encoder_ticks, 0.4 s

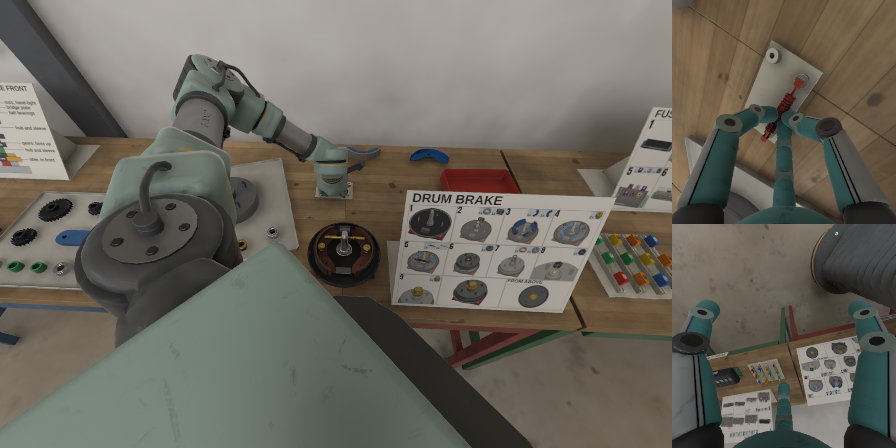R joints -10 123 25 108 -91 110 83, 363 -405 458, 0 0 -100, 0 100 0, 142, tips 0 -82 147, 71 41 147, -71 41 147. L joints 82 65 -125 98 -150 60 -33, 466 503 34, 29 30 -91, 27 -94 -23, 3, tips 0 6 146, 14 -8 146, -6 -3 147. Torso joints 490. Base. Head 48 54. Camera 74 55 676, 39 44 -81, 74 -67 0
1935,3443,2331,3282,1008,3305,2994,142,0,-82,147,71,41,147,-71,41,147,2986,2788,627,3165,339,2732,1670,3,0,6,146,14,-8,146,-6,-3,147,490,0,0,2048,2593,2662

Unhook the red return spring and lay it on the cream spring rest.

1935,3443,2331,3282,1008,3305,2994,142,0,-82,147,71,41,147,-71,41,147,2979,2786,628,3161,337,2728,1675,4,0,-8,138,-5,2,135,14,8,133,490,0,0,2048,2593,2662
